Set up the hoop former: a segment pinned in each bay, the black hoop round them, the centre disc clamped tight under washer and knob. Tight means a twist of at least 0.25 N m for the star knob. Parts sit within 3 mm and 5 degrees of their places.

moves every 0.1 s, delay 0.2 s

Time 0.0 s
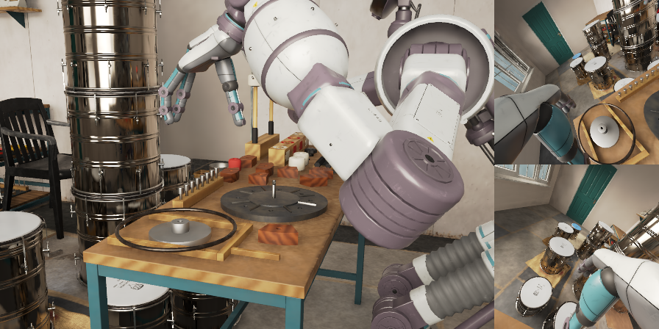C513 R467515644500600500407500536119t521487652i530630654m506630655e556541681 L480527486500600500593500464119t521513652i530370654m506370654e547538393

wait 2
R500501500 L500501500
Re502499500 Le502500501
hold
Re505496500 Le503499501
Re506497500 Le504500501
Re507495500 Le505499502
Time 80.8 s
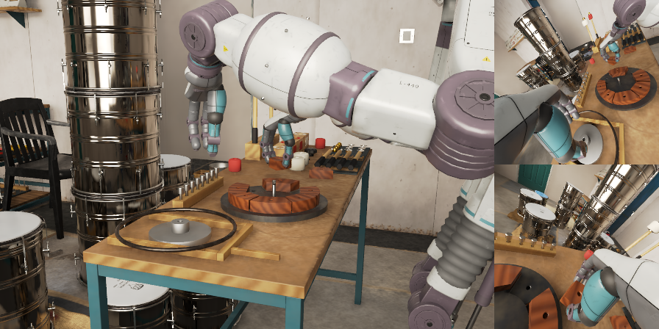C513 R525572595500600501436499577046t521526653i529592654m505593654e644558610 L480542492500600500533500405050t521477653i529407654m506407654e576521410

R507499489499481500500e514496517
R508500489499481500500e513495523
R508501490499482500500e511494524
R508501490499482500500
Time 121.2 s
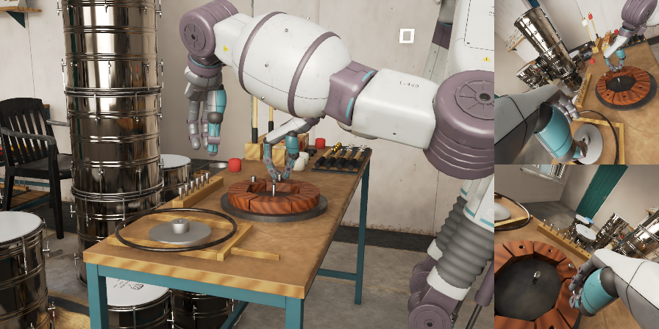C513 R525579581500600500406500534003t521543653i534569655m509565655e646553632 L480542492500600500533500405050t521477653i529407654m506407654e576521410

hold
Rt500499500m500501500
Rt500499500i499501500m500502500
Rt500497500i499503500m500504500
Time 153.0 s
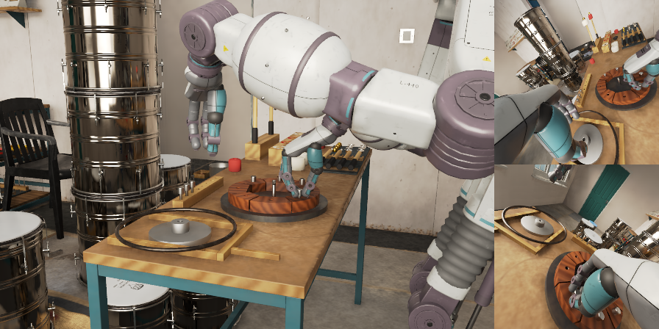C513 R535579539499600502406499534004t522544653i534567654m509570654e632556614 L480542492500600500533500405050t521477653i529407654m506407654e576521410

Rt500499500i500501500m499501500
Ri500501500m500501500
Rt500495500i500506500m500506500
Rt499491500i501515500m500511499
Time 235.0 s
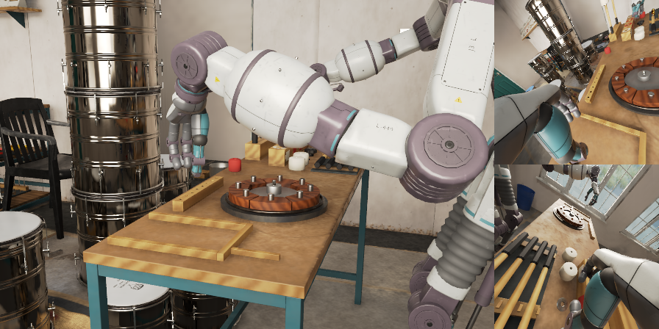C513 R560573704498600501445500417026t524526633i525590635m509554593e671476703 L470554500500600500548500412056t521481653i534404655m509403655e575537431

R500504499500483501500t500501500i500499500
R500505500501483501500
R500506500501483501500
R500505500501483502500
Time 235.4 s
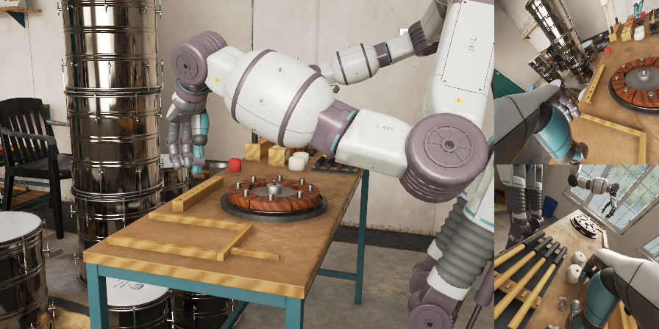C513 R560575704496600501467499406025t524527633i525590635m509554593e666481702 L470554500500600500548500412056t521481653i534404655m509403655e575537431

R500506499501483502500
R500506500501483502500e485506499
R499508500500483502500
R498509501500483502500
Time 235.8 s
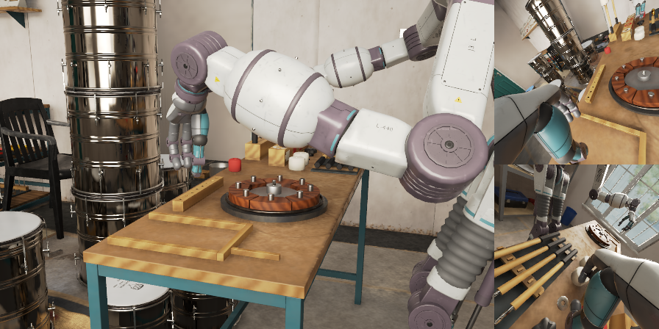C513 R560577704492600501491500400024t524527633i525589635m509554593e661485701 L470554500500600500548500412056t521481653i534404655m509403655e575537431

R498514500500485502500
R497516500500489501500
R499517500500494500500
R500516500
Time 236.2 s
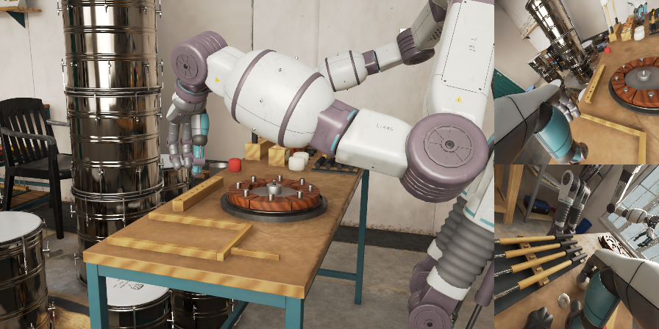C513 R559581704488599498515500401024t524527633i525589635m509554593e655488700 L470554500500600500548500412056t521481653i534404655m509403655e575537431

R501512500
R500508500
R500504500
R500502500
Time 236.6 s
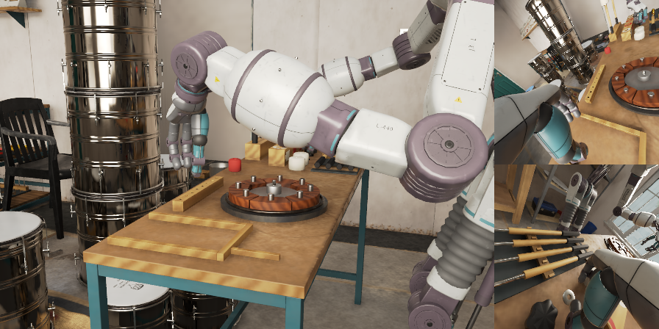C513 R559587704488599497520499402024t524527633i525589635m509554593e652492698 L470554500500600500548500412056t521481653i534404655m509403655e575537431

hold
hold
R500501500
R499503500
R499505500500501500500
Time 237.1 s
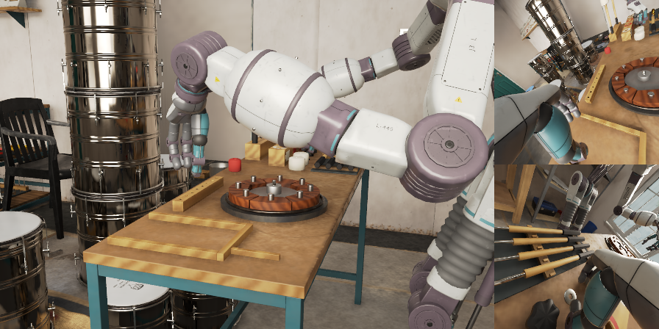C513 R559588704488599497520500402024t524527633i525589635m509554593e652493698 L470554500500600500548500412056t521481653i534404655m509403655e575537431

R499506500501502499500
R499508500501503499500
R499509500501503499500
R499508500500502499500
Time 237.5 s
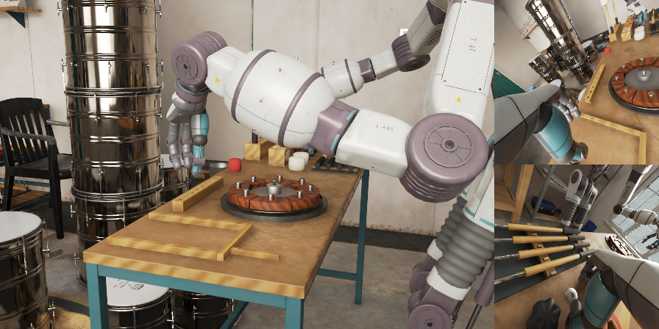C513 R559590704489599498519500402024t524527633i525589635m509554593e651494697 L470554500500600500548500412056t521481653i534404655m509403655e575537431

R499507500500502499500
R499505500500502499500
R500504500
hold
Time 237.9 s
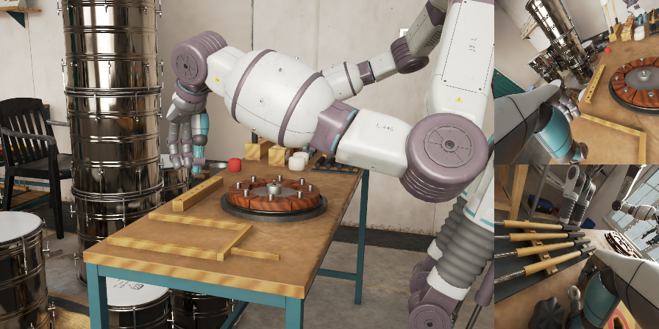C513 R558594704490600499515500401024t524527633i525589635m509554593e650496696 L470554500500600500548500412056t521481653i534404655m509403655e575537431

R500501500
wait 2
R500501500
R500502500
R500503500
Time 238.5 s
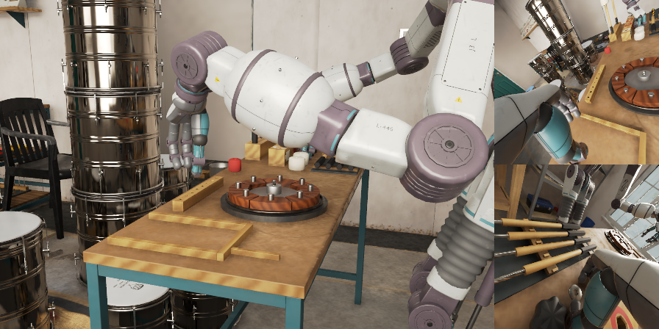C513 R558595704491600499514500401024t524527633i525589635m509554593e649496696 L470554500500600500548500412056t521481653i534404655m509403655e575537431

R499503500
hold
hold
R500502500
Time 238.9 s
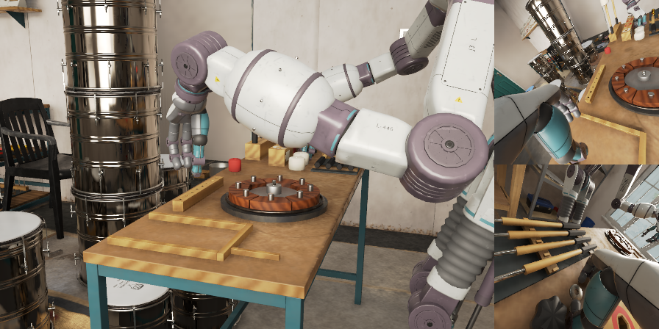C513 R558595704491600499514500401024t524527633i525589635m509554593e649497696 L470554500500600500548500412056t521481653i534404655m509403655e575537431

hold
Rt500502500i500499501
Rt500505500i501496501
hold
Rt500504500i501496501
Ri500495500
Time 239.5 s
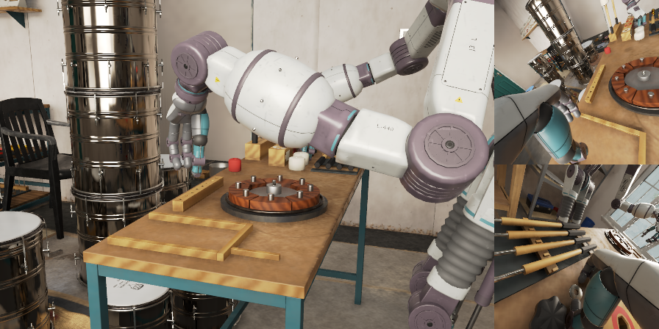C513 R558595703491600499514500401020t524530633i525587635m509554593e649497696 L470554500500600500548500412056t521481653i534404655m509403655e575537431

hold
Rt500502500i500496501
Rt500502500i501496501
Rt500503500i501496501
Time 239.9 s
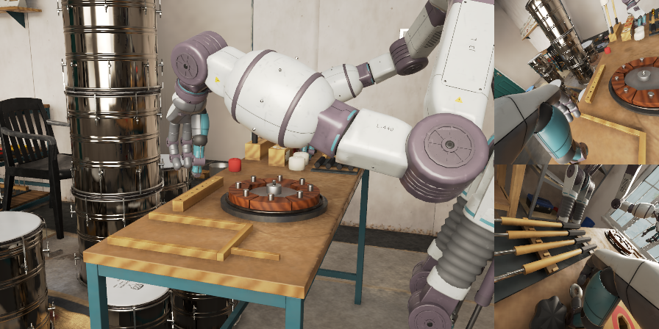C513 R558596703491600499514500401015t524533633i526582634m509554593e649497696 L470554500500600500548500412056t521481653i534404655m509403655e575537431

Rt500499499i500499500
Rt500502498i500498499m500500497
Rm500499496
R500502501t500504499i500497499
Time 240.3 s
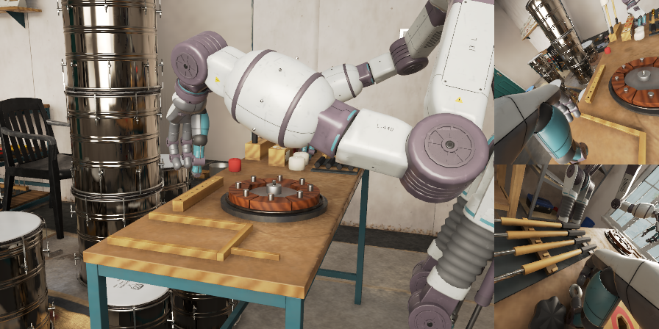C513 R558595703491600499514500401014t524533633i526580635m509554593e649497696 L470554500500600500548500412056t521481653i534404655m509403655e575537431

Rm500500496
Rm500500496
Rm500500496
Rm500500496
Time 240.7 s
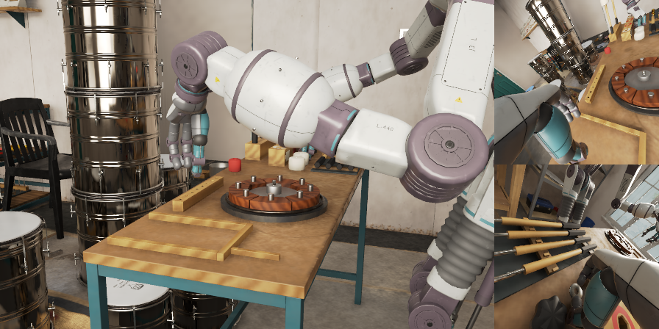C513 R558595703491600499514500401013t524534633i526581635m509554588e649497696 L470554500500600500548500412056t521481653i534404655m509403655e575537431

hold
R500500500m500501497
R500498500
R500494500
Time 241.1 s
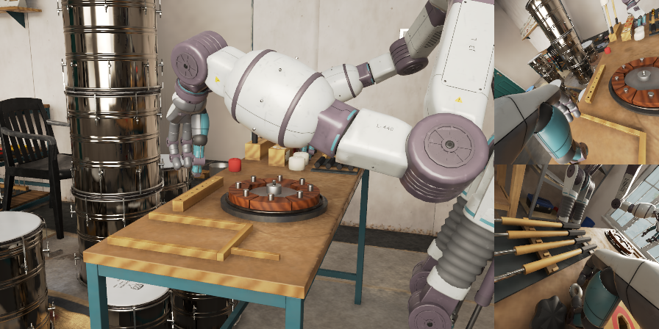C513 R558595703491600499514500401013t524534633i526581635m509554583e649497696 L470554500500600500548500412056t521481653i534404655m509403655e575537431

R500491500
R501490500
R501491500e502492504
R500490500
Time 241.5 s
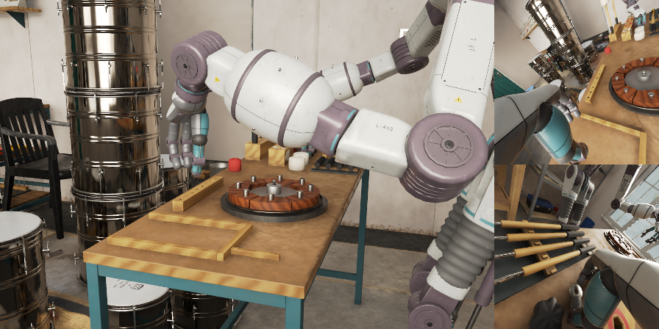C513 R558593703491600499514500401013t524534633i526581635m509555582e650496696 L470554500500600500548500412056t521481653i534404655m509403655e575537431

R499490500
R501491499
R501490500
R501490500
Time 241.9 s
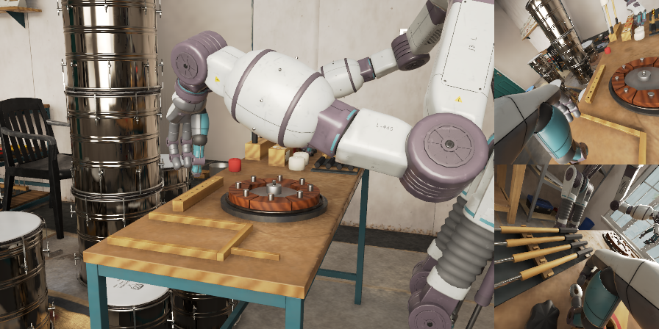C513 R558589703491600499514500401013t524534633i526581635m509555582e651493698 L470554500500600500548500412056t521481653i534404655m509403655e575537431

R500491499
R500491499
R499490500
R500490501
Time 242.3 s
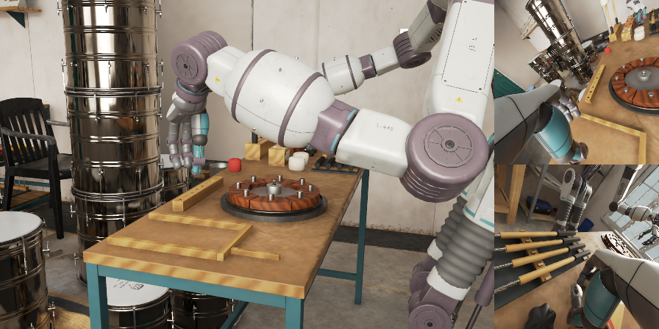C513 R558585703491600499514500401013t524534633i526581635m509555582e652491699 L470554500500600500548500412056t521481653i534404655m509403655e575537431

R500491500
R500494500
hold
hold
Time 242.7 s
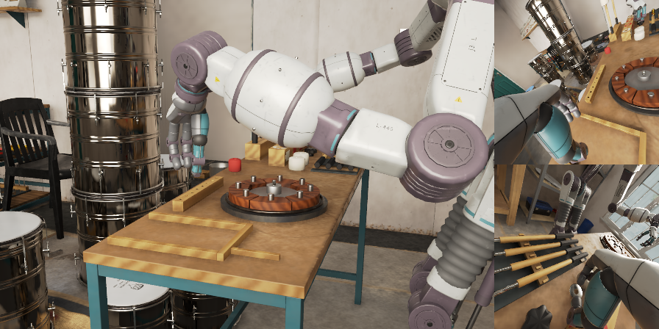C513 R558581703491600499514500401013t524534633i526581635m509555582e654489699 L470554500500600500548500412056t521481653i534404655m509403655e575537431

hold
R500495498
R500488495
R500480491
R500476485
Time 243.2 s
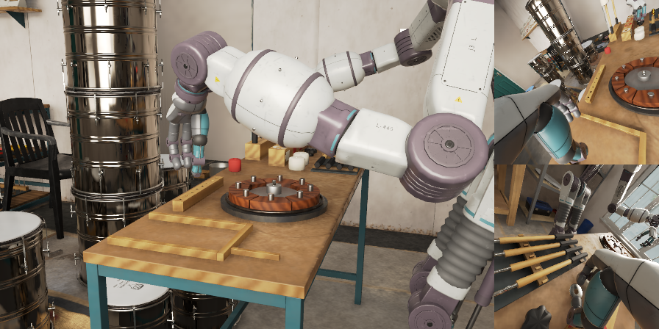C513 R558580703491600499514500401013t524534633i526581635m509555582e654489700 L470554500500600500548500412056t521481653i534404655m509403655e575537431

R499476476500502499500
R497478467500504499500
R495482462499506500500e509490503
R494485461499507501500
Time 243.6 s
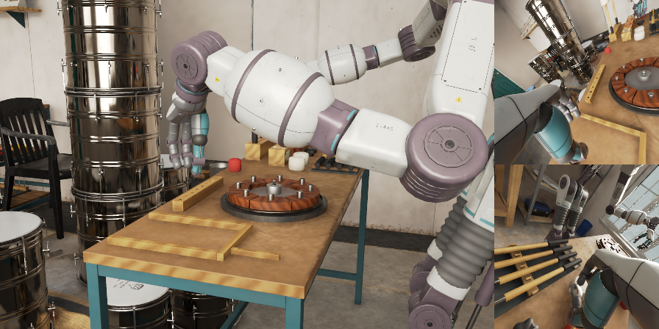C513 R558571697491600500513501401013t524534633i526581635m509555582e657485701 L470554500500600500548500412056t521481653i534404655m509403655e575537431

R493487460499508500500
R494490459499509500500
R492491459499510500500
R492494459499511501500
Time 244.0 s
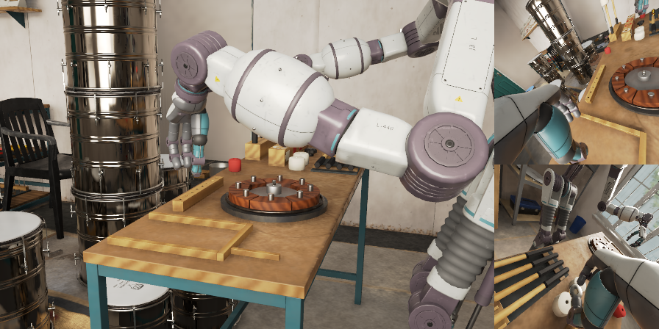C513 R556565681492600501504501400013t524534633i526581635m509555582e661481702 L470554500500600500548500412056t521481653i534404655m509403655e575537431

R491497458499511501500
R491498458499510501500
R490500457499510501500e496507498
R490501458499510500500e495508498
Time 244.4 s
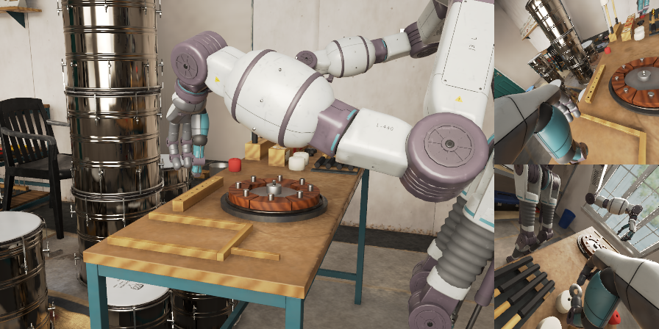C513 R552562664492600502488501401013t524534633i526581635m509555582e663482702 L470554500500600500548500412056t521481653i534404655m509403655e575537431

R490501458499510500500e494510497
R489500458500511501500
R490501458500511501500
R491502459499511501500
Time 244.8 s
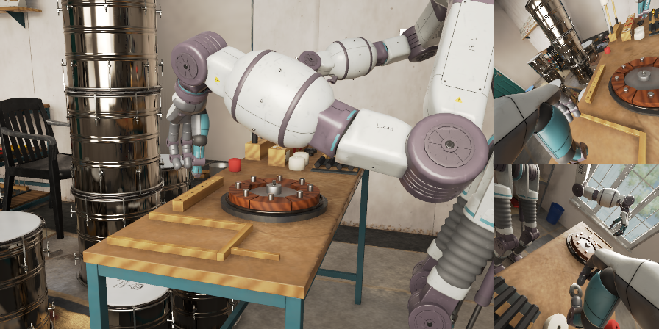C513 R548562647492600503474501403013t524534633i526581635m509555582e660486701 L470554500500600500548500412056t521481653i534404655m509403655e575537431

R490502459499511501500
R490503459500512501500
R490503458500511500500
R489502459500511500500
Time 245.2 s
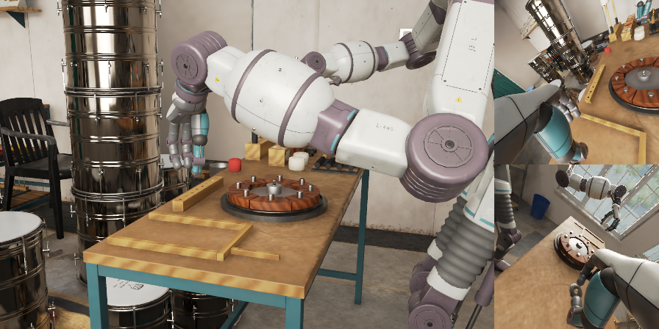C513 R544562632493600504461500408013t524534633i526581635m509555582e656492698 L470554500500600500548500412056t521481653i534404655m509403655e575537431

R489503460500511501500
R489503460500510501500
R489503460500509501500
R487503459500509501500
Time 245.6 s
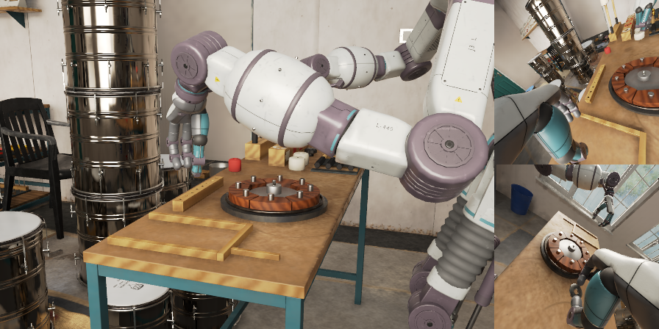C513 R539564613494600505445501417013t524534633i526581635m509555582e650503692 L470554500500600500548500412056t521481653i534404655m509403655e575537431

R487504459500509500500
R486505459500508500500
R486505460500507501500
R486506461500506501500
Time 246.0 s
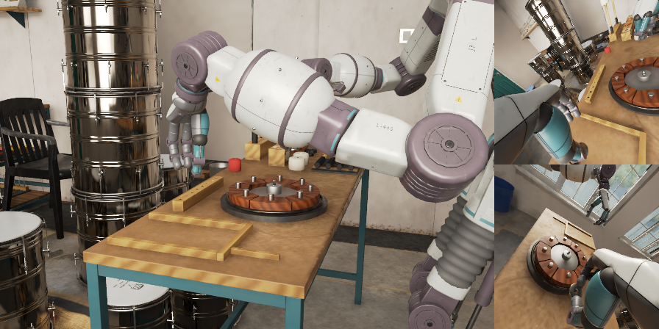C513 R534565596494600506434500425013t524534633i526581635m509555582e642516683 L470554500500600500548500412056t521481653i534404655m509403655e575537431

R485508462500505501500
R485511462501505500500
R485513463501505500500
R485513463500504501500
